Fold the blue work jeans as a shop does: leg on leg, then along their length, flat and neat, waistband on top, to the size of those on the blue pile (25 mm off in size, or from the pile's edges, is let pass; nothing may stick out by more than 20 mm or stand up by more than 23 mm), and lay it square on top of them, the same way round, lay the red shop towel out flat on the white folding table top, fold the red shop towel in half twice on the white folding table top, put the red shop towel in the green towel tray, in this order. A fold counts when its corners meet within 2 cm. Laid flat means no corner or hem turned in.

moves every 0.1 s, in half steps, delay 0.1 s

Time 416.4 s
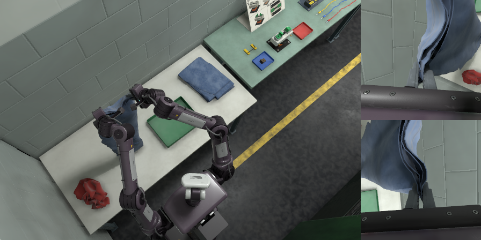C568 R438830415433566533455428553006e545826371 L407830391464574557547567442008e452823291

R526508479 L526506476
R525506478 L527506475
R523508480 L526508476
R522510481 L523508480
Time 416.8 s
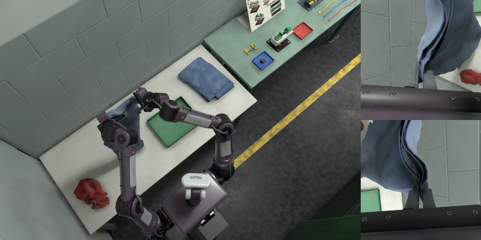C568 R443832411433566534455428553006e551826374 L412832387464574557547567443008e449822284

R522512481 L520508482
R521510480 L520508482
R522510479 L522506479
R523510480 L525504478
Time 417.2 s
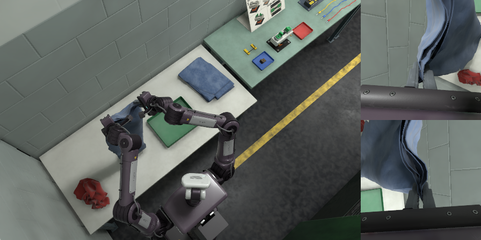C568 R447835408433566533455428553006e557827376 L416835383464574557547567442008e447821278

R523508480 L525504478
R523508480 L522506479
R522510481498500499500 L522506479
R521510480 L522506481
